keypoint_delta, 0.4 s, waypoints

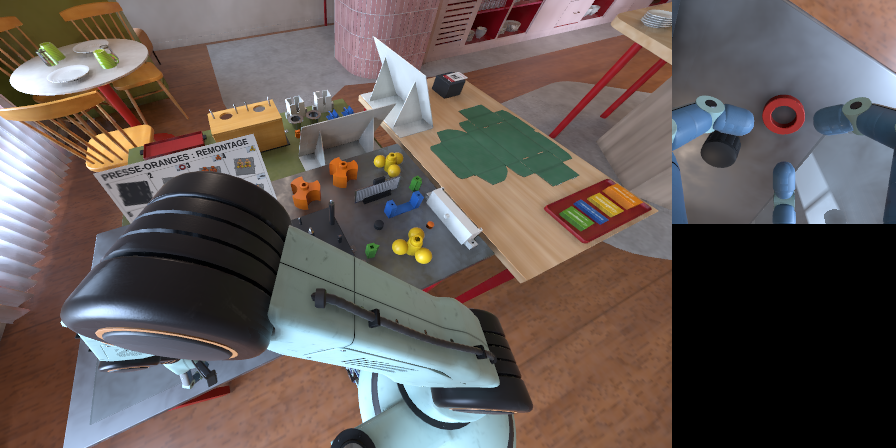R -318 656 32, 0 100 0, -92 0 -39, 48, tips 0 -32 132, 28 16 132, -28 16 132. Base. Camera 1489, 0 85 53, 100 0 0

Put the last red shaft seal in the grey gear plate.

R501535500504499502496500498t500500500i500500500m500500500 B500500500
